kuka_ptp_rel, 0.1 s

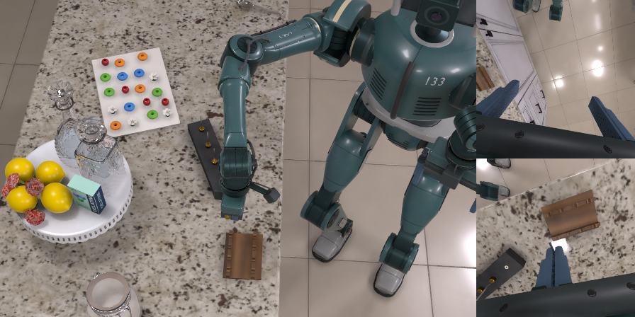R joints 107 24 -106 60 -72 91 -80, 590 -183 121, 0 0 -100, 91 41 0, 2. L joints 135 35 -98 77 -57 115 -133, 434 207 353, 0 0 -100, 0 100 0, 110. Torso joints 376. Base. Camera 1266 259 1526, -48 -31 -83, -55 84 0

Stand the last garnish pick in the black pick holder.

R: PTP_REL {A1 -0.51, A2 3.19, A3 1.37, A4 1.64, A5 2.22, A6 -0.09, A7 -0.36}
R: GRIP(0.0)
